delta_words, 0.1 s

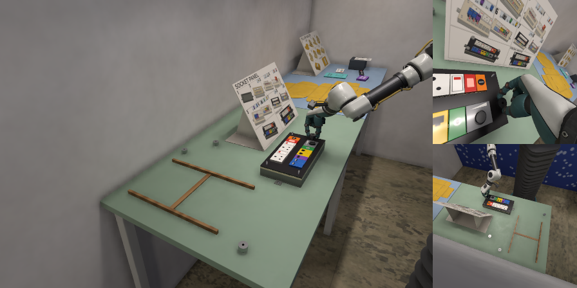R 370 532 1015, 0 100 0, -29 0 96, 1, tips 2 35 125, 29 57 126, 7 44 70, -10 40 63, -21 40 57. Base. Camera 599, -2 48 87, 100 4 0

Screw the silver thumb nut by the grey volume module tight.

R right 0 close 1t510506500i494491497m500500500r500500499l500500500 B500500500
